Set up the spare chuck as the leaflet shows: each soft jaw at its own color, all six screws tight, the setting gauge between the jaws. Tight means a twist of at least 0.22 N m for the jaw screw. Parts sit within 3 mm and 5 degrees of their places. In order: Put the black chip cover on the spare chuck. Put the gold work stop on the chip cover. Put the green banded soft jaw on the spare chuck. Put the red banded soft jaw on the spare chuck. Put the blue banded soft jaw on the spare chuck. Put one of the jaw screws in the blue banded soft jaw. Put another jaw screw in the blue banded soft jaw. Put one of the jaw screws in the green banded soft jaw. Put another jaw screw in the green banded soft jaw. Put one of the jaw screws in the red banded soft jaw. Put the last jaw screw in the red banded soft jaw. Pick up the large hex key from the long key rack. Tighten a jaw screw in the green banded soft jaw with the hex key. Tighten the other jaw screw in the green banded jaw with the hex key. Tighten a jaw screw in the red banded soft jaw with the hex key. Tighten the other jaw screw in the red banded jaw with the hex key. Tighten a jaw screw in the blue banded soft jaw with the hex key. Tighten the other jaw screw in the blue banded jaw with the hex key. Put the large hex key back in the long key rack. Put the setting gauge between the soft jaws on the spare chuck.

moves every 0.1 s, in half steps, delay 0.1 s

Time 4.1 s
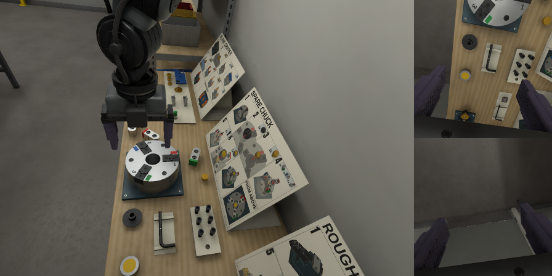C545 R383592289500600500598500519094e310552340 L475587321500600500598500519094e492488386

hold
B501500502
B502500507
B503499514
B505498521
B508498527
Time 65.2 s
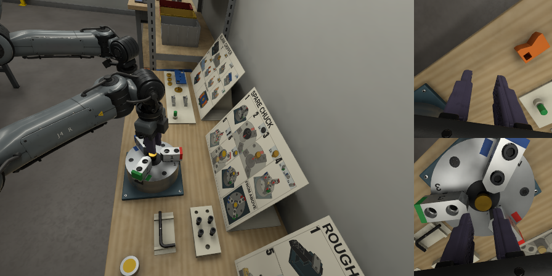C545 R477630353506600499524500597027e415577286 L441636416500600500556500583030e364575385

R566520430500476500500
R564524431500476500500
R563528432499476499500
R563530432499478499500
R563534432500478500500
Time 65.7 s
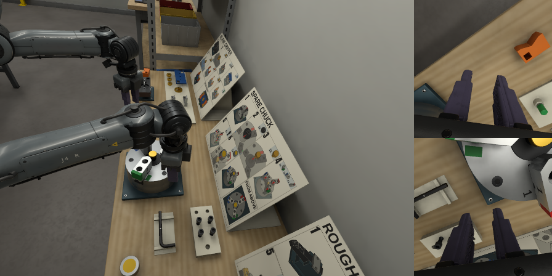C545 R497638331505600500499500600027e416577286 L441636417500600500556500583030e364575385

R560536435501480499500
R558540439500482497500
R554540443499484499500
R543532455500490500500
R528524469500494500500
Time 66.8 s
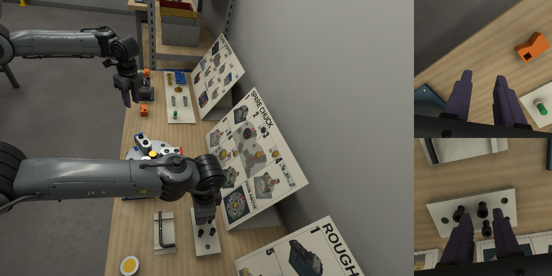C545 R514650313506600501482500598027e427574286 L441636417500600500556500583030e364575385

R501524499
R500522500
R500516500501500499473
R500510500
R500506500
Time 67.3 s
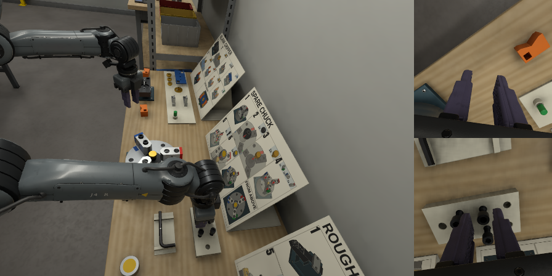C545 R514655313506600502482500598027e428573286 L441636416500600500556500583030e364575385

hold
hold
hold
hold
hold
R500480500
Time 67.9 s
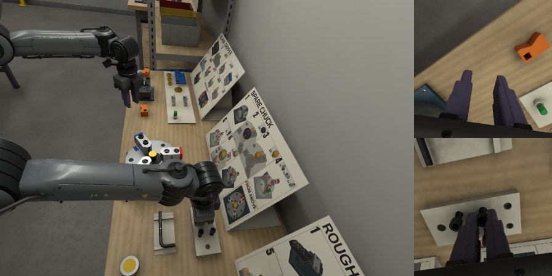C545 R514655313506600502482499598013e428573286 L441636417500600500556500583030e364575385

R497460503
R488450508
R478444517499504501500
R459444532499512501500
R443446544500518500500
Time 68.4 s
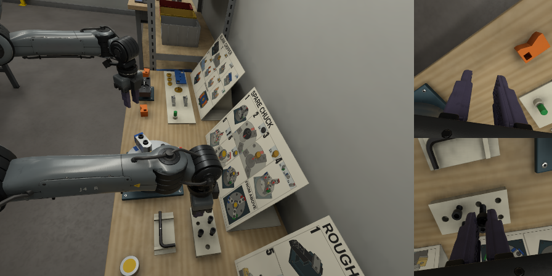C545 R509641317506600501486500599013e421576285 L441636416500600500556500583030e364575385

R431452549500522500500
R431456549499526501500
R431460552499528501500
R429464553501528501500
R427466553501528501500
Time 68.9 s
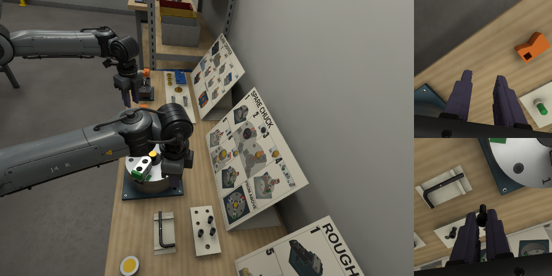C545 R490629331506600499511500599013e412578280 L441636417500600500556500583030e364575385

R428468554500528500500
R429472553500524500500
R432478550500520500500
R446490541501514501500
R463500528501508501500
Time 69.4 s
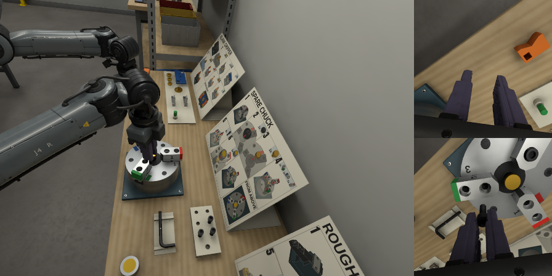C545 R471623345506600498531500595013e413577276 L441636417500600500556500583030e364575385

R481502515
hold
hold
hold
hold
R500506500
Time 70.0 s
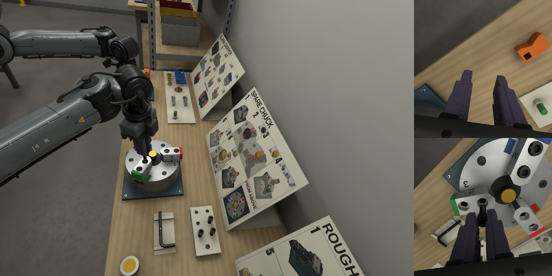C545 R469623347506600499533499595013e412578276 L441636417500600500556500583030e364575385

R500514500
R500522500
R500526500
R500532500
R500534500
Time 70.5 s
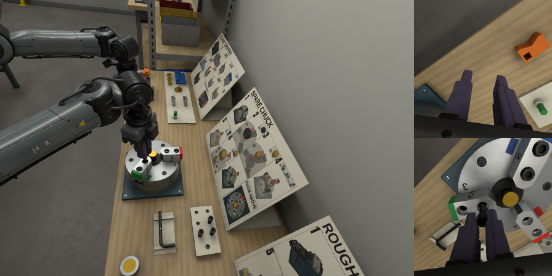C545 R469628347506600498533500595013e410578278 L441636416500600500556500583030e364575385

R500528500
R500522500500502500510
R500512500500502500509
R500506500
hold
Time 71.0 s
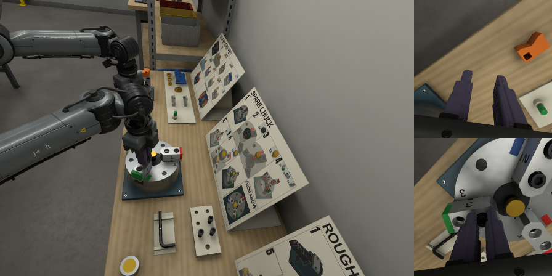C545 R469635347506600498533500594020e409578279 L441636417500600500556500583030e364575385

hold
hold
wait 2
R500484500
R504472496500498500505
R525478486500496500500
